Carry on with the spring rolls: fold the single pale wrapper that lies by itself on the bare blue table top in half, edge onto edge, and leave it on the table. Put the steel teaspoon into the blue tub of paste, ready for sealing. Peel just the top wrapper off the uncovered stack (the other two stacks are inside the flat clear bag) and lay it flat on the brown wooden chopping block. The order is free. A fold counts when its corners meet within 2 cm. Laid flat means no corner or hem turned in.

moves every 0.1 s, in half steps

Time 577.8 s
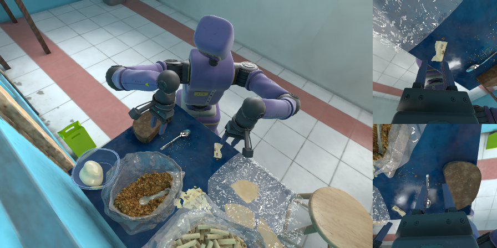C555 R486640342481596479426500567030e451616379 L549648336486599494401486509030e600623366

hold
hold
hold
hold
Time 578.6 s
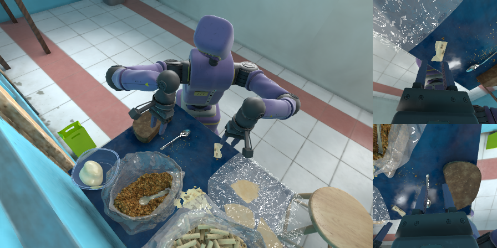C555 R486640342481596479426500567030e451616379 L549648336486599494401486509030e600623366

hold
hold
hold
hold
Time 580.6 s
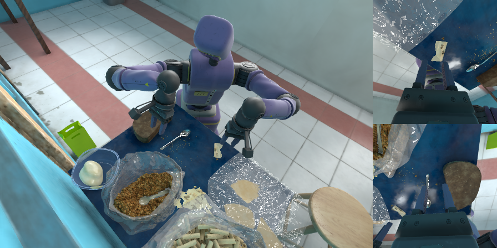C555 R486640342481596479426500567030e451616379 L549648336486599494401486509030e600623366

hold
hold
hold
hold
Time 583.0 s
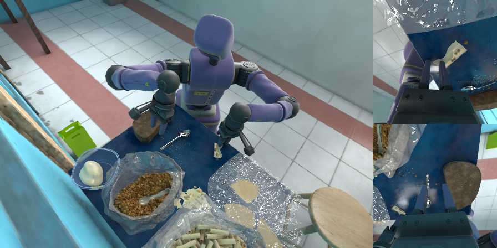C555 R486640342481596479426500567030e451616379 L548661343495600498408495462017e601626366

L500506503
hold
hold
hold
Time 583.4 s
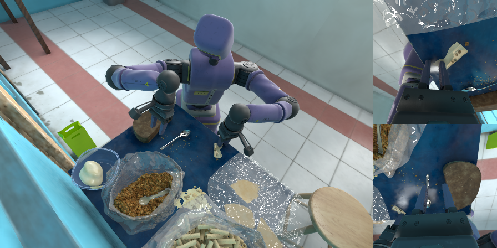C555 R486640342481596479426500567030e451616379 L548662343495600497407495462017e601627366

hold
hold
hold
hold
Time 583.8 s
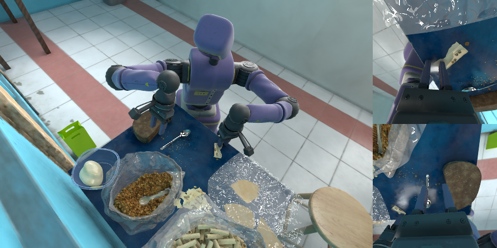C555 R486640342481596479426500567030e451616379 L548662343495600498407495462017e601627366

hold
hold
hold
hold
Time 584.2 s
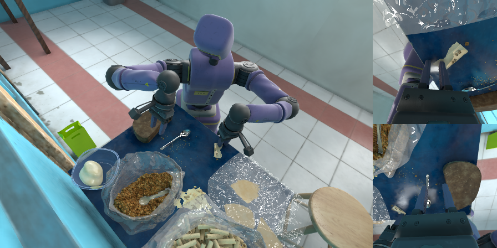C555 R486640342481596479426500567030e451616379 L548662343495600498407495462017e601627366

hold
hold
hold
hold
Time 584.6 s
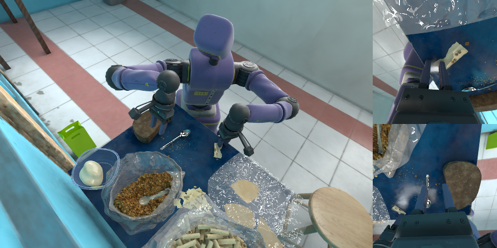C555 R486640342481596479426500567030e451616379 L548662343495600498407495462017e601627366

hold
hold
hold
hold
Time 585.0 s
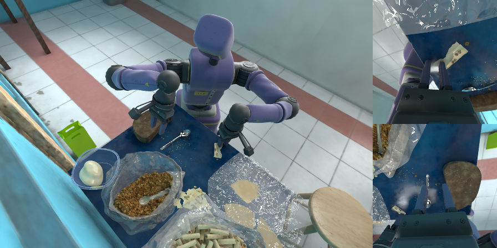C555 R486640342481596479426500567030e451616379 L548662343495600498407495462017e601627366

hold
hold
hold
hold
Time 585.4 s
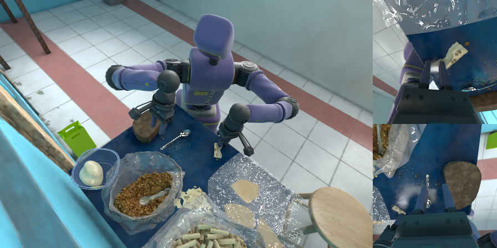C555 R486640342481596479426500567030e451616379 L548662343495600498407495462017e601627366

hold
hold
hold
hold
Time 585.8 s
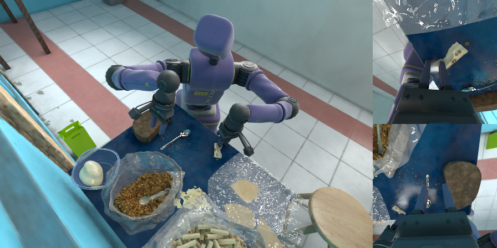C555 R486640342481596479426500567030e451616379 L548662343495600498407495462017e601627366

hold
hold
hold
hold
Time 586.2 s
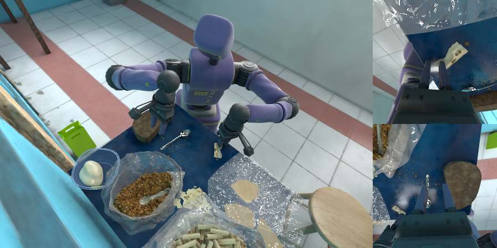C555 R486640342481596479426500567030e451616379 L548662343495600498407495462017e601627366

hold
hold
hold
hold
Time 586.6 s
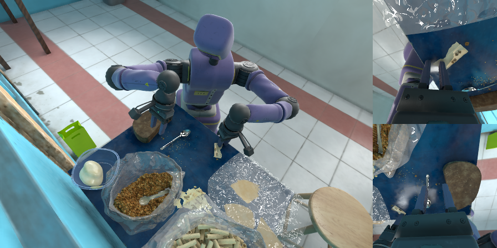C555 R486640342481596479426500567030e451616379 L548662343495600498407495462017e601627366

hold
hold
hold
hold
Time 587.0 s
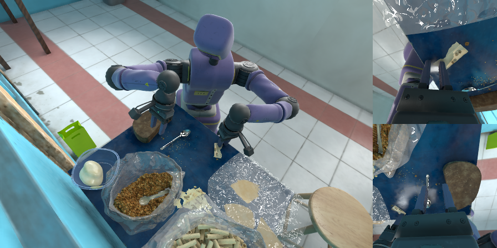C555 R486640342481596479426500567030e451616379 L548662343495600498407495462017e601627366

hold
hold
hold
hold
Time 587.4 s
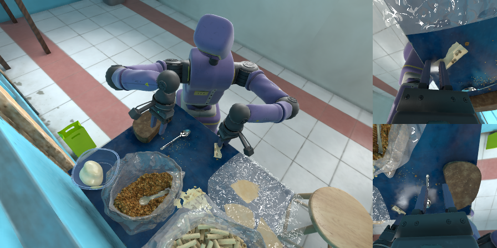C555 R486640342481596479426500567030e451616379 L548662343495600498407495462017e601627366

hold
hold
hold
hold
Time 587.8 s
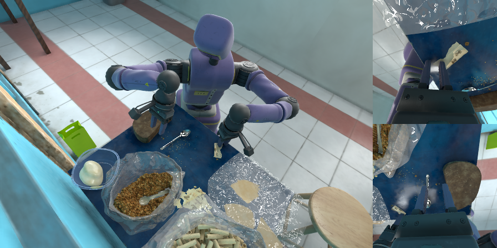C555 R486640342481596479426500567030e451616379 L548662343495600498407495462017e601627366

hold
hold
hold
hold
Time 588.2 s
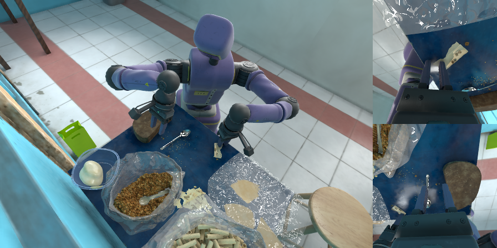C555 R486640342481596479426500567030e451616379 L548662343495600498407495462017e601627366

hold
hold
hold
L500502503500500500495
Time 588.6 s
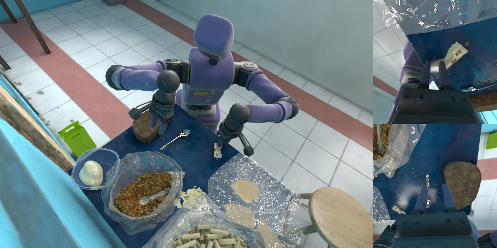C555 R486640342481596479426500567030e451616379 L548662343495600498407495462017e601627366

hold
hold
hold
L500502503500500500495
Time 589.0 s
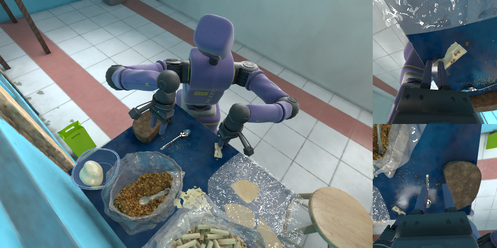C555 R486640342481596479426500567030e451616379 L548662343496600498407495462012e601627366

hold
L500502503500500500505
hold
L502502504502500501503
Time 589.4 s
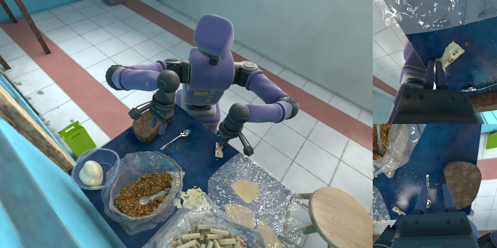C555 R486640342481596479426500567030e451616379 L548662343496600497408495462008e601627366

hold
hold
hold
hold
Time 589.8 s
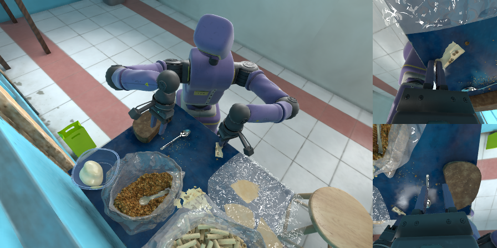C555 R486640342481596479426500567030e451616379 L548662343495600498408495462004e601627366

hold
hold
hold
hold
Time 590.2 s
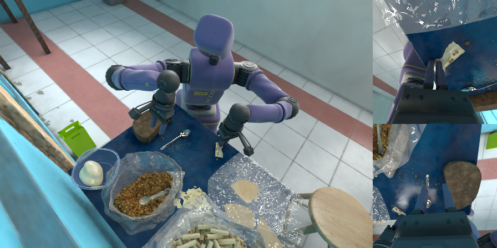C555 R486640342481596479426500567030e451616379 L548662343495600498408495462004e601627366

hold
hold
hold
hold
